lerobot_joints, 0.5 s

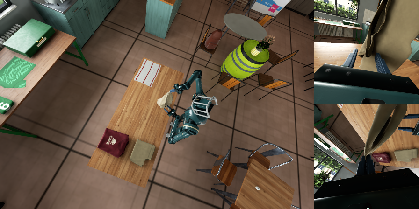R joints 140 34 -92 104 -74 81 -2, 433 -71 1408, 58 21 -78, -80 32 -51, 3. L joints 22 31 -75 133 134 65 -111, 388 5 1076, 92 -38 -9, -38 -93 0, 51. Torso joints 504. Base. Camera 519 678 2724, 0 -37 -93, -92 -37 15
{"right_j1.pos": 139.8, "right_j2.pos": 34.5, "right_j3.pos": -92.0, "right_j4.pos": 103.7, "right_j5.pos": -73.9, "right_j6.pos": 81.3, "right_j7.pos": -1.8, "right_grip.pos": 3, "left_j1.pos": 21.8, "left_j2.pos": 31.2, "left_j3.pos": -74.7, "left_j4.pos": 133.5, "left_j5.pos": 134.0, "left_j6.pos": 65.1, "left_j7.pos": -110.8, "left_grip.pos": 47, "t1.pos": 504.5, "forward.pos": 0.0, "left.pos": 0.0, "turn_left.pos": 0.0}

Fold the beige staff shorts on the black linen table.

{"right_j1.pos": 139.9, "right_j2.pos": 34.5, "right_j3.pos": -92.0, "right_j4.pos": 103.7, "right_j5.pos": -73.8, "right_j6.pos": 81.3, "right_j7.pos": -1.8, "right_grip.pos": 2, "left_j1.pos": 25.0, "left_j2.pos": 28.7, "left_j3.pos": -72.7, "left_j4.pos": 128.5, "left_j5.pos": 137.8, "left_j6.pos": 62.8, "left_j7.pos": -110.1, "left_grip.pos": 39, "t1.pos": 504.5, "forward.pos": -0.1, "left.pos": 0.2, "turn_left.pos": 0.0}
